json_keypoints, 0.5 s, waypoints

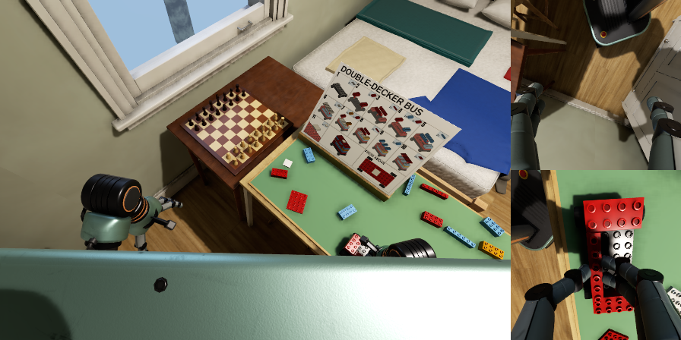R 198 -357 73, 4 -3 -100, 74 -67 5, 9, tips 0 -13 144, 12 13 146, -12 13 146. L 257 257 242, 0 0 -100, -93 36 0, 126, tips 0 75 145, 12 -74 147, -12 -74 147. Base. Camera 114 1 862, 46 1 -89, 2 -100 0
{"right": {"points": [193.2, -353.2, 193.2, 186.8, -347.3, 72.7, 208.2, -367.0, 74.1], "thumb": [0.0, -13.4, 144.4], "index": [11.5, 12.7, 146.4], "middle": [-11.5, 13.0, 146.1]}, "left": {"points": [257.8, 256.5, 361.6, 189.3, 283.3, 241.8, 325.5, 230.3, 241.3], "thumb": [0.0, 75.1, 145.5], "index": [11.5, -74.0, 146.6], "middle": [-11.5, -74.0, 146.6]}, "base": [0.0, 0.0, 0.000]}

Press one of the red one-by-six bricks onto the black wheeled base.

{"right": {"points": [193.3, -352.5, 183.1, 190.3, -349.7, 62.7, 205.1, -363.2, 63.7], "thumb": [0.0, 13.0, 129.5], "index": [11.5, -11.2, 134.4], "middle": [-11.5, -9.9, 135.1]}, "left": {"points": [258.4, 256.7, 361.4, 189.9, 283.5, 241.7, 326.0, 230.5, 241.1]}, "base": [-0.2, 0.0, 0.001]}
